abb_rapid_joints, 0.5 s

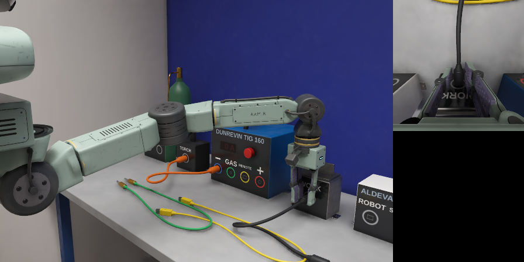R joints 0 103 95 48 -101 -93 -48, 850 -282 64, 4 0 -100, 0 100 0, 28. Torso joints 595. Base. Camera 23 -722 450, 67 70 -22, 72 -69 0
MoveAbsJ [0.2,102.9,95.0,48.5,-101.1,-93.2,-48.3], vmax, fine, tool0;
g_MoveTo 27.6;
Set_torso [595.4];
Set_base [0.0,0.0,0.0];

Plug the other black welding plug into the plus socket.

MoveAbsJ [-2.6,106.3,91.1,57.4,-101.7,-94.9,-44.4], vmax, fine, tool0;
